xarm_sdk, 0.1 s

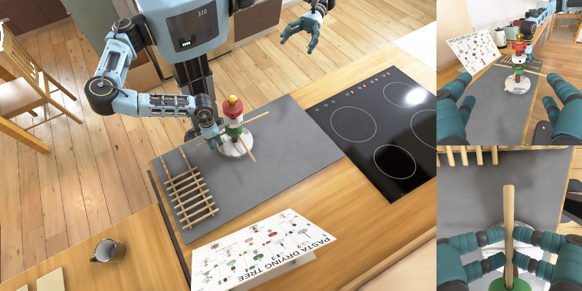R 427 -115 126, 6 0 -100, -100 -1 -6, 5, tips 19 -11 107, 19 11 108, -19 10 108, -19 -11 108. L 320 332 347, 41 -87 -27, -91 -42 -4, 100, tips 19 58 131, 19 -58 131, -19 -58 131, -19 58 131. Base. Camera 886 -229 939, -46 14 -88, 44 89 -9
right.set_servo_cartesian([427.3, -114.6, 125.8, -176.7, 0.2, -89.6])
right.set_gripper_position(40)
right.move_thumb(18.6, -10.8, 107.3)
right.move_index(18.6, 10.7, 107.5)
right.move_middle(-18.6, 10.3, 107.5)
right.move_ring(-18.6, -10.9, 107.5)
left.set_servo_cartesian([320.4, 331.6, 346.9, -172.1, -74.4, -72.8])
left.set_gripper_position(758)
left.move_thumb(18.9, 57.9, 131.1)
left.move_index(18.6, -57.9, 131.3)
left.move_middle(-18.6, -57.9, 131.3)
left.move_ring(-18.6, 57.5, 131.2)
base.move(0.0, 0.0, 0.0)

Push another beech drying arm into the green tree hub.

right.set_servo_cartesian([427.1, -113.8, 125.3, -176.7, 0.2, -89.6])
right.set_gripper_position(70)
right.move_thumb(18.6, -13.8, 107.3)
right.move_index(18.6, 13.7, 107.6)
right.move_middle(-18.6, 13.3, 107.5)
right.move_ring(-18.6, -13.9, 107.5)
left.set_servo_cartesian([320.4, 331.9, 346.8, -172.1, -74.4, -72.8])
left.set_gripper_position(760)
left.move_thumb(18.8, 58.0, 131.1)
left.move_index(18.6, -58.2, 131.2)
left.move_middle(-18.6, -58.2, 131.2)
left.move_ring(-18.6, 57.8, 131.1)
base.move(-0.1, 0.1, 0.0)
